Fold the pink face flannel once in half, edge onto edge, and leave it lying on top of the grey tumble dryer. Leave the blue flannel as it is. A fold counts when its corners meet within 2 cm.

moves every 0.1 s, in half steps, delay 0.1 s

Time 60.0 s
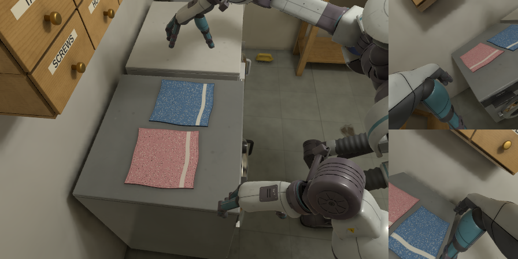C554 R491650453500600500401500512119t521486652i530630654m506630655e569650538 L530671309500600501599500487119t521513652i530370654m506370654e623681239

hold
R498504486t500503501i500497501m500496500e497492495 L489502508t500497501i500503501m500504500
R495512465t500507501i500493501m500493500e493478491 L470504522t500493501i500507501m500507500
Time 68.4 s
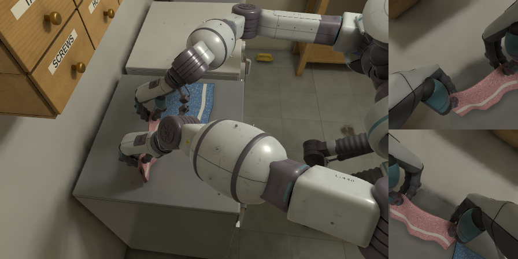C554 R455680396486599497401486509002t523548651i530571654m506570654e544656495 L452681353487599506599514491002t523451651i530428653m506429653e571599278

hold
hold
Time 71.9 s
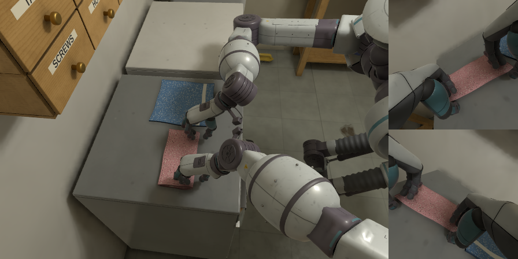C554 R497706392497600495400497509026t522535653i530581655m506581655e549675504 L493707349498600505600503491027t521465653i530419655m506419654e586614258

R506492501501500494500 L506494499499500494500
R510470504 L509470495t500502500i500498500m500497500
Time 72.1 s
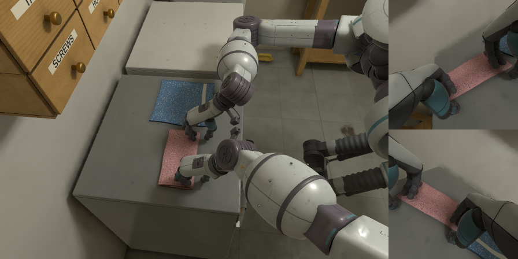C554 R497706392499600495400500509029t521534653i530583655m506583655e549674503 L493707349500600505600500491029t521467653i530417655m506417654e586612258

R512440512t500496500i500504500m500504500 L510440485t500505500i500495500m500495500
R515418523t500493500i500507500m500507500 L512418474t500508500i500492500m500492500
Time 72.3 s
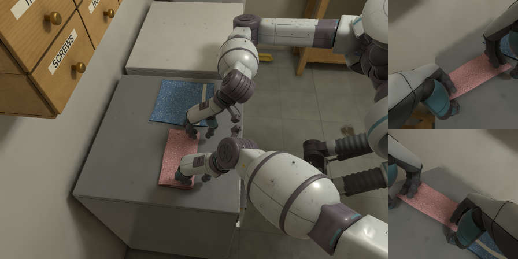C554 R498701393500600495400500510031t521532653i530584655m506584655e548671504 L494702348501600505600500491033t521468653i530415655m506415654e589611257

R517406535t500490500i500509500m500510500 L512406463t500510500i500490500m500490500
R516410541t500489500i500510500m500510500e511436536 L509410457t500511500i500490500m500490500
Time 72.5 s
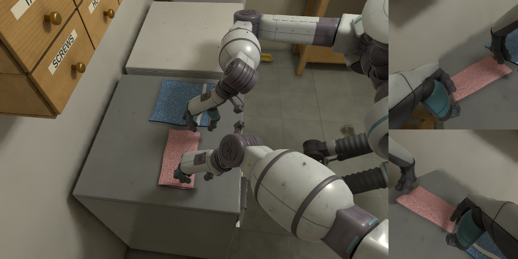C554 R500691396499600495400500509043t521527653i530590655m506590655e549666507 L496692344500600505600500491045t521474653i530409655m506409654e596611254

R512428540t500489500i500511500m500511500e514430541 L505428456t500511500i500490500m500490500
R509448536t500489500i500511500m500511500e515444535 L502450462t500511500i500489500m500490500
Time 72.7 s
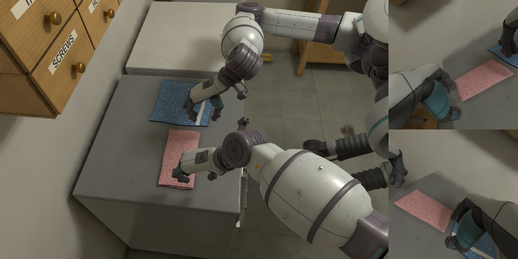C554 R502683401499600495400499509057t521520653i530597655m506597655e550658511 L496684340500600505600500491059t521481653i530402655m506402654e601612251

R505474521t500489500i500511500m500511500e509476520 L499476478t500511500i500489500m500490500
Rt500491500 Li500493500
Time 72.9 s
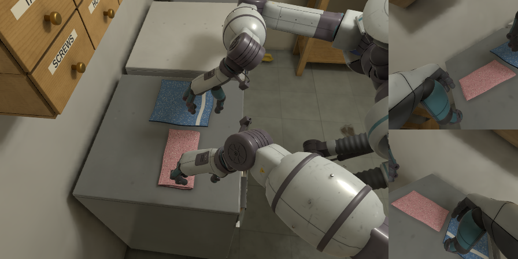C554 R502679403499600495400500510071t521513653i530604655m506604655e552655513 L496680337500600505600500491073t521488653i530395655m506395654e603613249

Rt500495500 L498502500
hold
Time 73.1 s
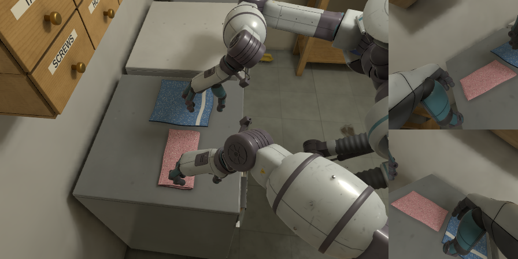C554 R502679403500600495400500510079t521508653i530607655m506608655e551655513 L496681337500600505600500491079t521492653i530392655m506392654e603613249

hold
hold
